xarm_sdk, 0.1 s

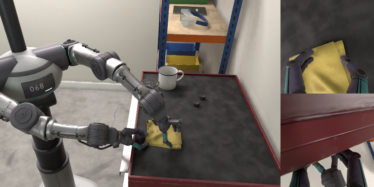R 460 194 972, 32 84 -43, -86 45 24, 20, tips 0 -16 96, 8 16 97, -8 15 97. L 520 267 981, 26 39 -88, 37 -89 -28, 50, tips 0 31 96, 8 -30 97, -8 -30 97. Camera 891 -209 1573, -62 54 -57, 65 76 1
right.set_servo_cartesian([459.9, 194.1, 971.8, 150.9, 60.5, -143.7])
right.set_gripper_position(207)
right.move_thumb(0.0, -16.0, 95.6)
right.move_index(7.6, 15.7, 96.6)
right.move_middle(-7.6, 15.5, 96.7)
left.set_servo_cartesian([520.1, 267.2, 980.6, -162.5, -21.9, 16.1])
left.set_gripper_position(508)
left.move_thumb(0.0, 30.9, 96.3)
left.move_index(7.6, -29.9, 96.8)
left.move_middle(-7.6, -30.5, 96.6)

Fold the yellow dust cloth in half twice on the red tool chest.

right.set_servo_cartesian([460.9, 193.4, 973.3, 151.9, 59.3, -142.8])
right.set_gripper_position(233)
right.move_thumb(0.0, -18.6, 96.1)
right.move_index(7.6, 16.0, 97.3)
right.move_middle(-7.6, 16.1, 96.8)
left.set_servo_cartesian([520.4, 268.0, 979.1, -162.3, -21.8, 16.1])
left.set_gripper_position(514)
left.move_thumb(0.0, 31.7, 96.0)
left.move_index(7.6, -30.1, 96.8)
left.move_middle(-7.6, -29.7, 96.7)
